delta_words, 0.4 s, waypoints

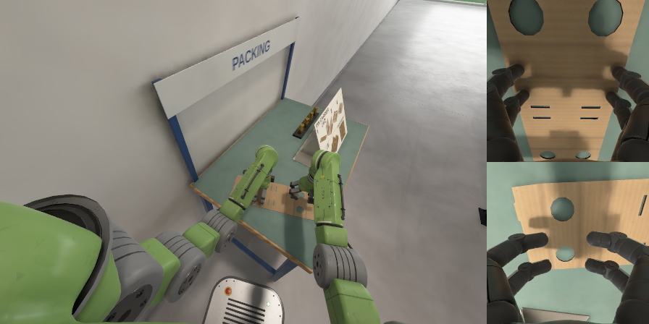R 266 700 372, -5 100 1, -96 -5 28, 41, tips 18 -28 131, 18 28 131, -18 29 131, -18 -28 130. L 86 735 427, 0 100 0, 28 0 96, 106, tips 19 61 147, 18 -61 147, -18 -60 147, -18 61 147. Base. Head 14 50. Camera 751, 0 77 64, 100 0 0

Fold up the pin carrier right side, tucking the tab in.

R right 7 down 2 near 1 tipaway 0 close 2t500501500i500499500m500498500r500501500 L left 2 down 14 near 3 tipaway 0 close 15t500500500i500506502m500504501r500493502 B500500500
